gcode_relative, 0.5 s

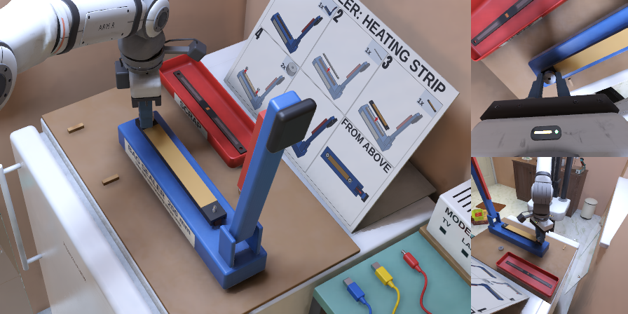R 614 193 102, 0 0 -100, -53 -85 0, 24. Base. Camera 73 -575 1077, 46 46 -76, 75 -66 6

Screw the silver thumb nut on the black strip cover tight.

G91 G1 X-0.5 Y0.3 Z-0.1 A0.0 B0.0 C-57.8 S0.2
